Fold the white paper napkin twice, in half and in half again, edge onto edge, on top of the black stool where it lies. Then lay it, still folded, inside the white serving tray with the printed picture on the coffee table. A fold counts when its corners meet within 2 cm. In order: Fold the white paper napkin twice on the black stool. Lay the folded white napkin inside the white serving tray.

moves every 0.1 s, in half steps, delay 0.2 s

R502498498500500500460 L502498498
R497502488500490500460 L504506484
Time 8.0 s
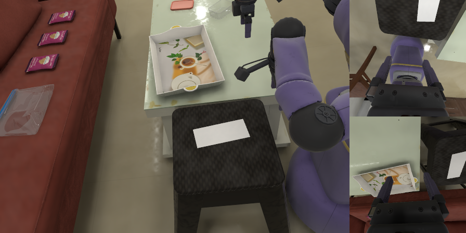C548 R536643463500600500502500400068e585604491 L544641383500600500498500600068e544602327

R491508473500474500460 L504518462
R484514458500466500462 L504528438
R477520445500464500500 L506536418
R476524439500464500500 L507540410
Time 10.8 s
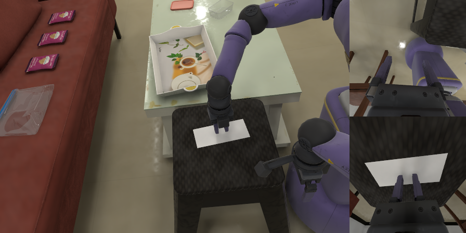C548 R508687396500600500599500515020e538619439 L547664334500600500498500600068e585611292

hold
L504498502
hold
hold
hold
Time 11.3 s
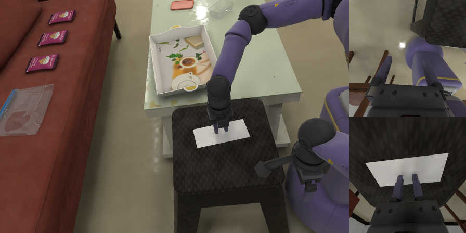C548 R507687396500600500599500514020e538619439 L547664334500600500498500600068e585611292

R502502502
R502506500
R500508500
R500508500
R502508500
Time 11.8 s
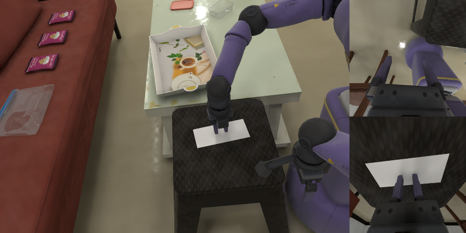C548 R507688396500600500599500514020e538619439 L548664334500600500498500600068e585611292

R504508502
R504510502
R502498502
hold
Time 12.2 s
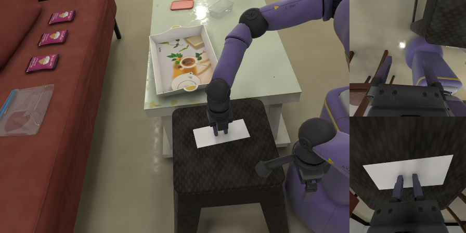C548 R507690396500600500599500514020e539621438 L548664334500600500498500600068e585611292

hold
R504498500
hold
hold
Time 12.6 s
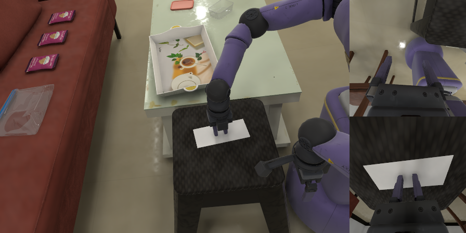C548 R507690396500600500599500514020e539621438 L547664334500600500498500600068e585612292

R502502502
R502504502
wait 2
R504504500500502500494
hold
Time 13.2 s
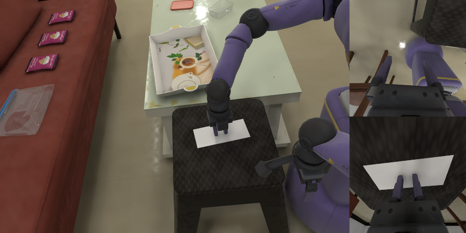C548 R507690396500600500599500514020e539621438 L548664334500600500498500600068e585611292

R502504502500500500491
R502504502500500500503
R504504502500500500507
hold
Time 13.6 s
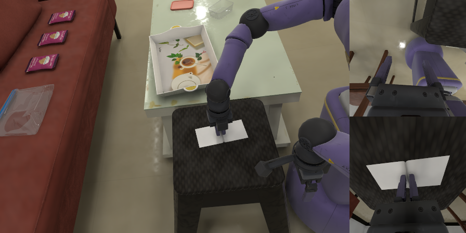C548 R507690396500600500599500514007e539621437 L548664334500600500498500600068e585612292

hold
R502504502500500500497
R502504502500500500493
hold
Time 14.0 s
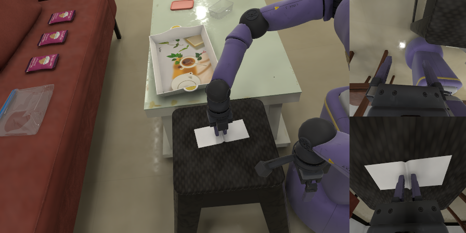C548 R507690396500600500599500514012e539621438 L548664334500600500498500600068e585612292

R504504502500500500495
hold
hold
hold
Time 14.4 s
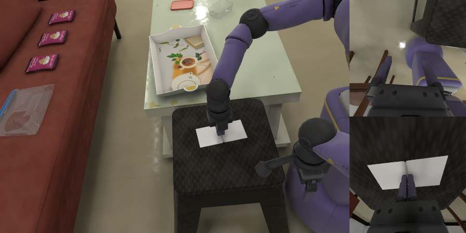C548 R507690396500600500599500514002e539621437 L548664334500600500498500600068e585612292

R504500502
R504490502
R502468502
R498442502
R498424500
R504414500
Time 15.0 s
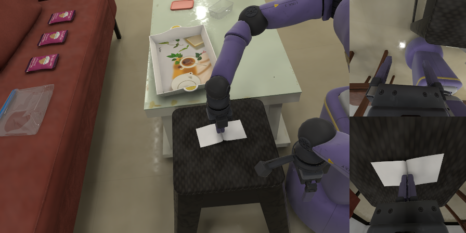C548 R507687396500600500599500514002e538619439 L547665334500600500498500600068e585612292

R528426505e502456522
R561454510
R571482513
R557498510
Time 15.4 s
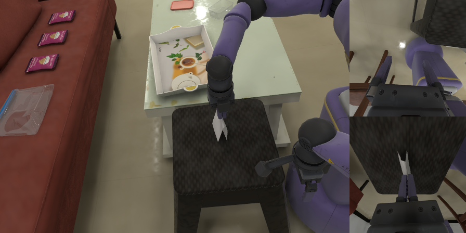C548 R510669397499600500599501514002e538609443 L547665334500600501498499600068e585612292

R536502506
R516502504
hold
hold
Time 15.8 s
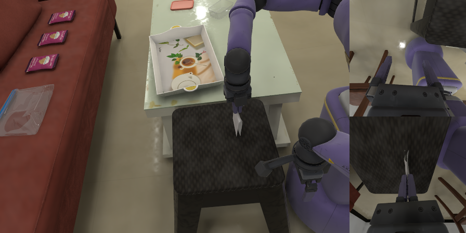C548 R521668398500600500599500514002e540607450 L548664334500600500498500600068e585612292

hold
hold
hold
R504498502
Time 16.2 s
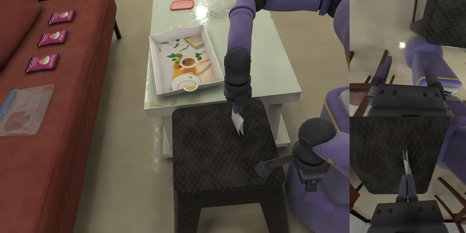C548 R521669399500600500599500514002e540607450 L547664334500600500498500600068e585612292

hold
hold
hold
hold
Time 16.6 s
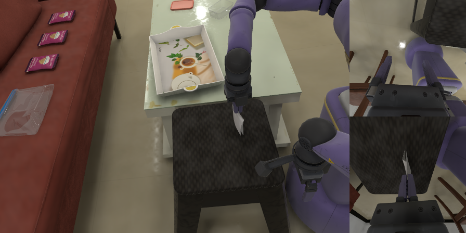C548 R521669399500600500599500514002e540607450 L548664334500600500498500600068e585612292

hold
hold
hold
hold
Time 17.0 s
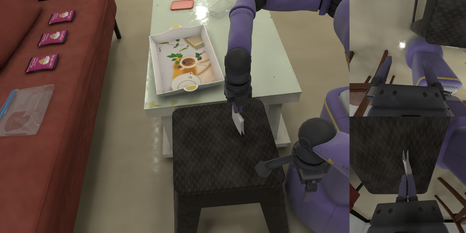C548 R521669399500600500599500514002e540607450 L548664334500600500498500600068e585612292

hold
hold
hold
hold
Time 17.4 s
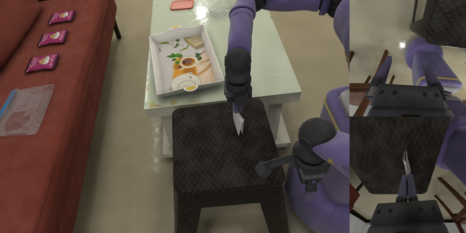C548 R521669399500600500599500514002e540607450 L548664334500600500498500600068e585612292

hold
hold
hold
hold
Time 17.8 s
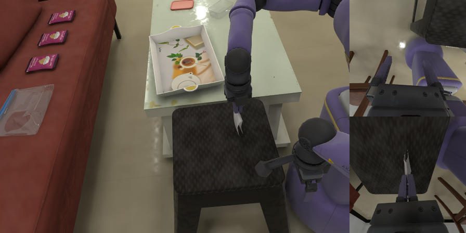C548 R521669399500600500599500514002e540607450 L548664334500600500498500600068e585612292

hold
hold
hold
hold
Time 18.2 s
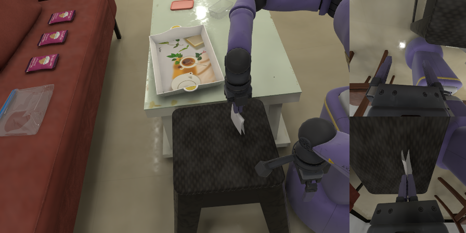C548 R521669399500600500599500514002e540607450 L548664334500600500498500600068e585612292

hold
hold
hold
hold
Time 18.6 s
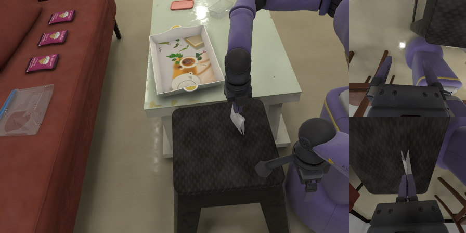C548 R521669399500600500599500514002e540607450 L548664334500600500498500600068e585612292

hold
hold
hold
hold
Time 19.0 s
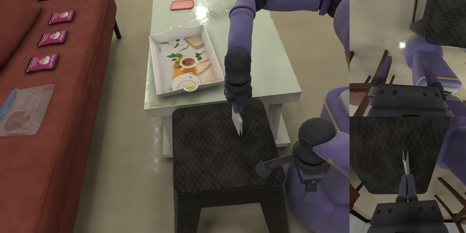C548 R521669399500600500599500514002e540607450 L548664334500600500498500600068e585612292

hold
hold
hold
hold
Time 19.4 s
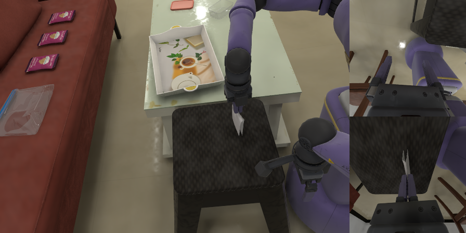C548 R521669399500600500599500514002e540607450 L548664334500600500498500600068e585612292

hold
hold
hold
hold
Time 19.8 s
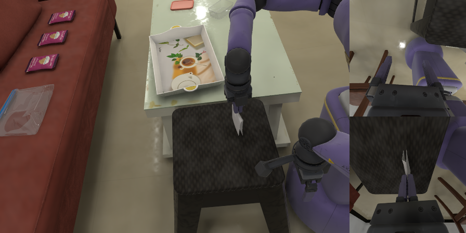C548 R521669399500600500599500514002e540607450 L548664334500600500498500600068e585612292

hold
hold
R492514501
R478528498
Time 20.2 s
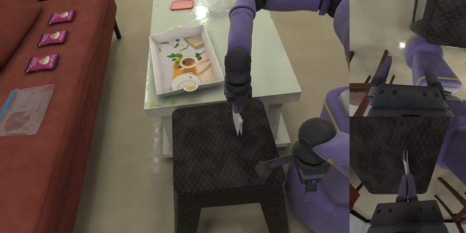C548 R521669399500600500599500514002e540607450 L548664334500600500498500600068e585612292

R466528497
R456518496
R448512495
R446508495
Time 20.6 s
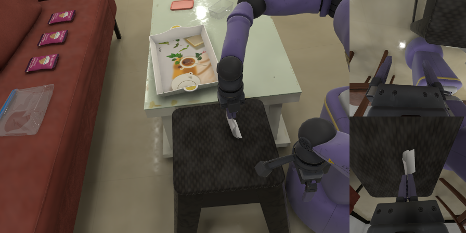C548 R516673398501600500599499514002e539611447 L547664334500600500498500600068e585612292

R444508494499500506500
R444510494499500510500
R448516495499500514500
R454520495498500516500
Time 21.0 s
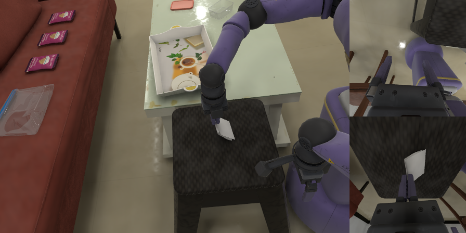C548 R502677396499600500599501514002e538614439 L547664334500600500498500600068e585612292

R460526496498500516500
R468530497497500514500
R476530498497500514500
R486528499499500512500
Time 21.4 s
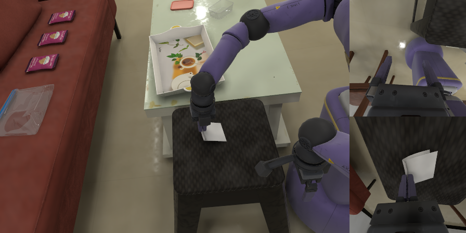C548 R492682395489599499598511513002e538618432 L548664334500600500498500600068e585612292

R496516500
hold
R504498502
hold
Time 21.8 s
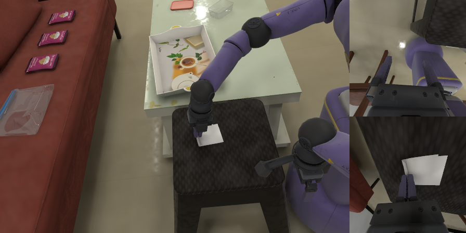C548 R489687394483599498598517513002e539622429 L547664334500600500498500600068e585612292

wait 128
R498496502500500502500
R490492501499500506500
R490490499499500508500
R492490499499500508500
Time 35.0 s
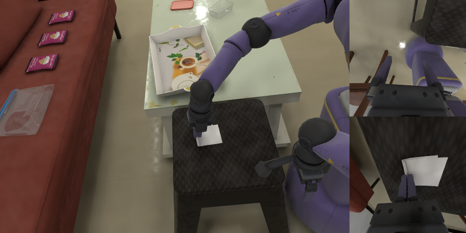C548 R488687394483598498598517513002e539622428 L548664334500600500498500600068e585612292

R496494502
hold
hold
hold
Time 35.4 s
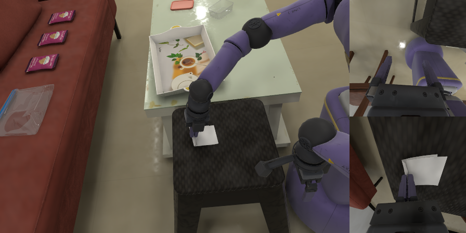C548 R485686394478598497597522513002e539622427 L548664334500600500498500600068e585612292

hold
hold
R508496503e500494498
hold
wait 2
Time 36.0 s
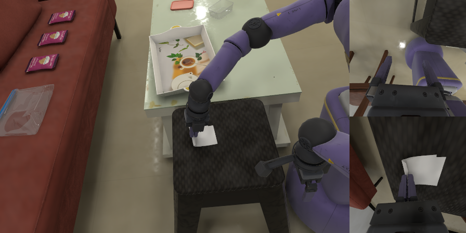C548 R485686394478598497597522513002e538621428 L547665334500600500498500600068e585612292

hold
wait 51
R504496502500500504500
R506490503499500512500
R510482503496500518500
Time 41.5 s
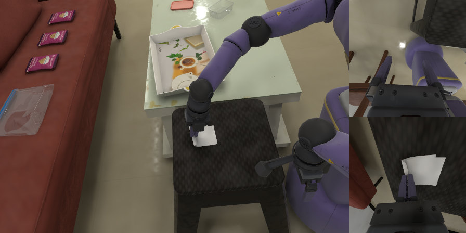C548 R486686394478598497597522513002e538621428 L547664334500600500498500600068e585612292

R518478504496500522500
R522480504497500526500
R526484505497500526500
R532490505497498526500
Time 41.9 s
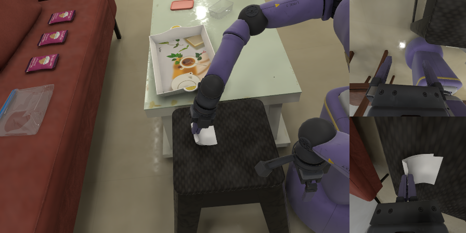C548 R488682394464593495592537513002e538617436 L547664334500600500498500600068e585612292

R534498505495498526500
R532504505495500526500
R530512505497500526500
R528516503497500526500
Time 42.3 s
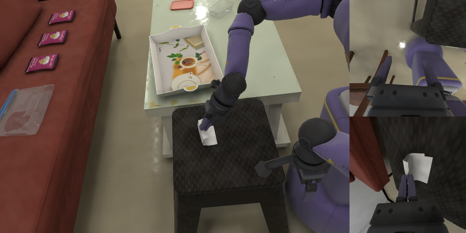C548 R494681395446584492583555512002e539615444 L548664334500600501498499600068e585612292

R522518504498500524500
R516516504496500520500
R512512501497500514500
R506508501e501510492
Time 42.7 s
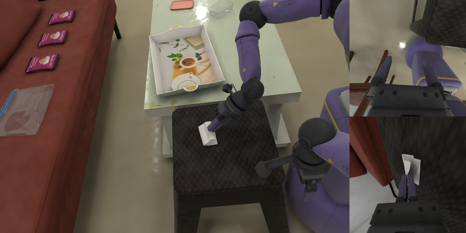C548 R499684396432573491572568511002e540621448 L548664334500600500498500600068e585612292

R504504500500500502500e499502492
hold
hold
hold
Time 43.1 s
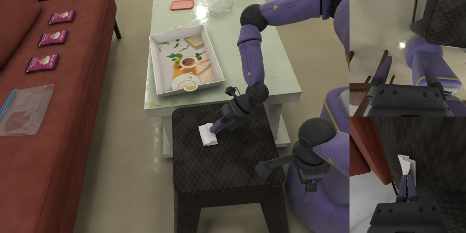C548 R500687396428569490568573509002e541623448 L548664334500600500498500600068e585611292

hold
R500498502
R498498500
hold
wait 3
